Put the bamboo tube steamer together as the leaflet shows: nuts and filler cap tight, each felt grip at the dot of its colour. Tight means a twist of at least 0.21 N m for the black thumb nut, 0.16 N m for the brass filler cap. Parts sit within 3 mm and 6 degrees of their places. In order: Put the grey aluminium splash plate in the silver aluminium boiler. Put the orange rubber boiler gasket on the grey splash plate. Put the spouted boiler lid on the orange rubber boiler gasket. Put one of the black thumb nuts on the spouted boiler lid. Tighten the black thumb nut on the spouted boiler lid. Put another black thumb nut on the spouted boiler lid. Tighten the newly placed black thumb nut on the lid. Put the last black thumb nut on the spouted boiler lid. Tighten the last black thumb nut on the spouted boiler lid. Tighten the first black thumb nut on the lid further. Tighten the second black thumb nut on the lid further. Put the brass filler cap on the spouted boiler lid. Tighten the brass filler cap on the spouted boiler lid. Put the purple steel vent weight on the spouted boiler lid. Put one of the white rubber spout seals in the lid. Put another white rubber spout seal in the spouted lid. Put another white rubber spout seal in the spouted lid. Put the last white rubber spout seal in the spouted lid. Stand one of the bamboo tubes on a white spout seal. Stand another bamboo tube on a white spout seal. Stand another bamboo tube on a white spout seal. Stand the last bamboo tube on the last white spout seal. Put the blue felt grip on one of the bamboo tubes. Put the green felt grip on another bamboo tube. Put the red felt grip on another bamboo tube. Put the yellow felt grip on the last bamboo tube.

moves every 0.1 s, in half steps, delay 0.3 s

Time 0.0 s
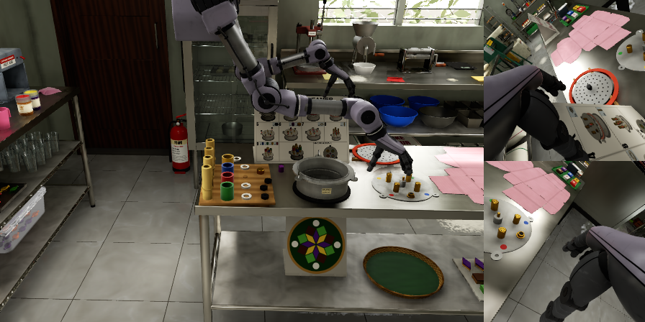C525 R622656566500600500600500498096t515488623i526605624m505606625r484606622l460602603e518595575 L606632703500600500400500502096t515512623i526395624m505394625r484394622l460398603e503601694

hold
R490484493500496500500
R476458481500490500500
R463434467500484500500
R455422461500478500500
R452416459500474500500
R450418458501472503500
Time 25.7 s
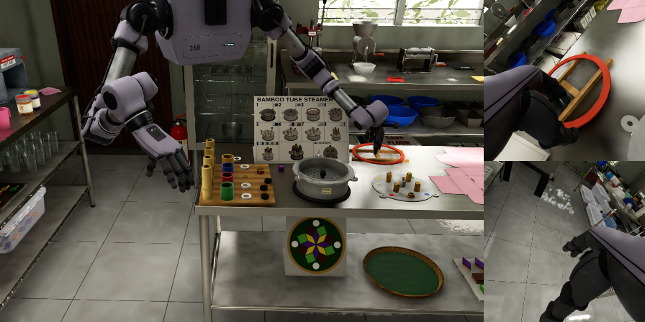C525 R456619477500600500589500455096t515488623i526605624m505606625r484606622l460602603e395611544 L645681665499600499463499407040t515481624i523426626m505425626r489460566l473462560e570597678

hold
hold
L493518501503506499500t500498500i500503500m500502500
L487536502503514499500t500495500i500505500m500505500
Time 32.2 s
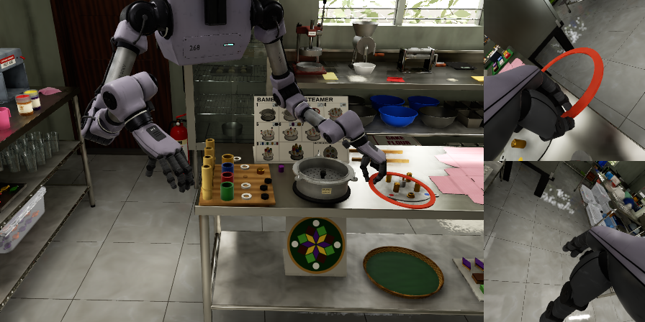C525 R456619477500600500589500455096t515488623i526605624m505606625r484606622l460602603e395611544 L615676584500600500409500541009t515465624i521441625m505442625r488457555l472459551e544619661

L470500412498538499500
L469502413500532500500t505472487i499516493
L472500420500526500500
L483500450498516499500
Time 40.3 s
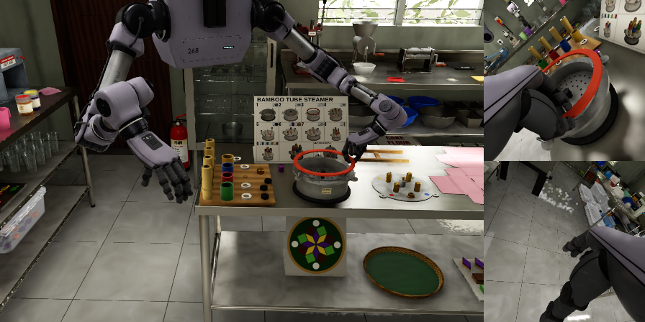C525 R456619464500600500589500455096t515488623i526605624m505606625r484606622l460602603e395611531 L604670613488599500599512497009t516465624i521441625m505442626r488457555l472459551e579594657

L500512500
L500512500
L500512500
L498510499
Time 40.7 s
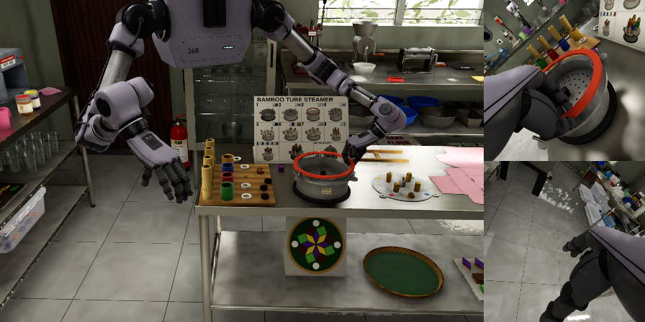C525 R456619464500600500589500455096t515488623i526605624m505606625r484606622l460602603e395611531 L604672613488599500599512497009t516465624i521441625m505442626r488457555l472459551e578596656

hold
L500502500
hold
hold
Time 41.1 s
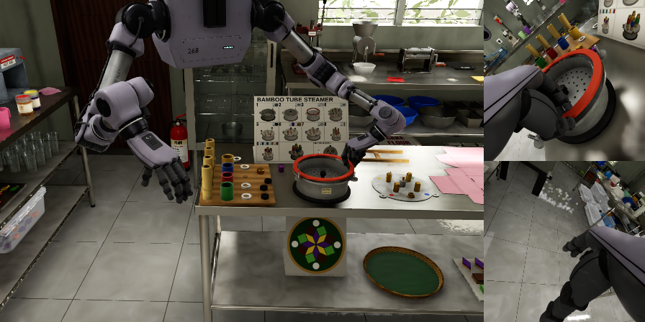C525 R456619464500600500589500455096t515488623i526605624m505606625r484606622l460602603e395611531 L604674613488599500599512497009t516465624i521441625m505442626r488457555l472459551e577598654

Lt502479492i499513495m500512494
Lt501493498i500504498m500504498
Lt500501500i500499500m500499500
hold
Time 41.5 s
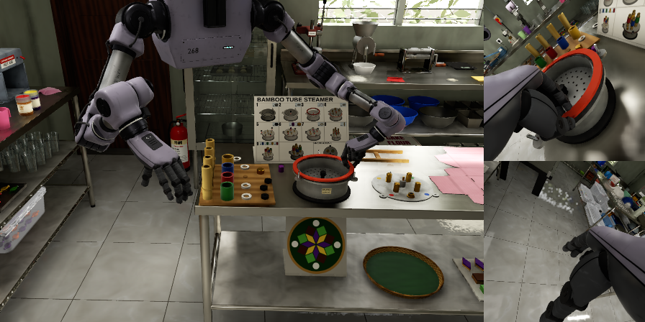C525 R456619464500600500589500455096t515488623i526605624m505606625r484606622l460602603e395611531 L604674613488599500599512497009t516465624i521441625m505442626r488457555l472459551e577598654

Lt500501500i500499500
Lm500499500
Lt500502500i500497500m500497500
Lt500506500i501494500m500492499r500501503l500501502
Lt500508500i501493500m500492499r500501505l501502505
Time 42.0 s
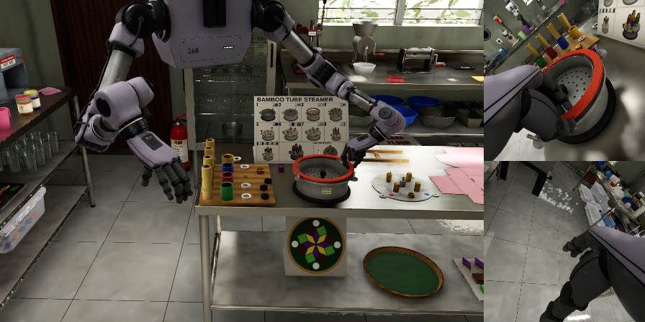C525 R456619464500600500589500455096t515488623i526605624m505606625r484606622l460602603e395611531 L604674613488599500599512497014t515468624i522439625m505440626r488457555l472459551e577598654

Lt500505500r500501505l501502506
Lr500501505l500502506
Lr500501505
Lr500501504
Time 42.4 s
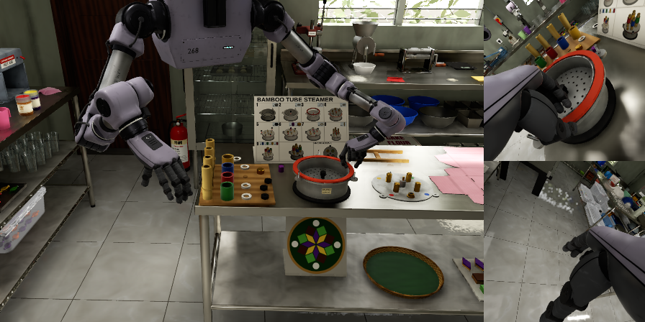C525 R456619464500600500589500455096t515488623i526605624m505606625r484606622l460602603e395611531 L604674613488599500599512497026t515474624i522433625m505433625r488458559l473461554e577598654

L500498500r500501503l500500501
L500496500r500501502l500500501
L500486500
L500478500501498498500
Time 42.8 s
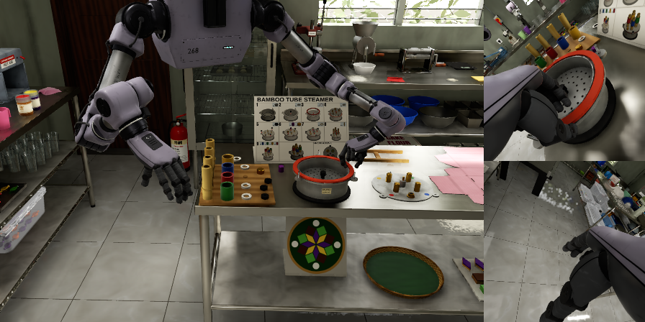C525 R456619464500600500589500455096t515488623i526605624m505606625r484606622l460602603e395611531 L604674613488599500599512497029t515475624i522431625m505431625r489459565l473463559e577598654

L499470502501498494500
L499466502498500490500
L497456501499500486500
L496452500499500484500
